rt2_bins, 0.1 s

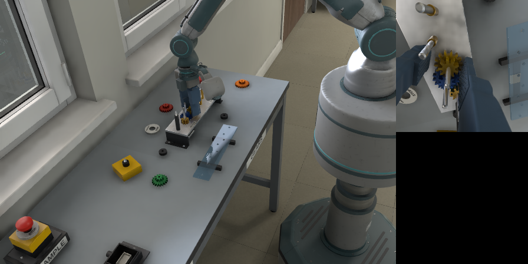R 480 329 73, -10 2 -99, -97 20 10, 44. Base. Camera -342 1108 858, 57 -55 -61, -73 -68 -8

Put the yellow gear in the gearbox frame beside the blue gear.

0 128 128 129 128 128 128 107 128 128 128
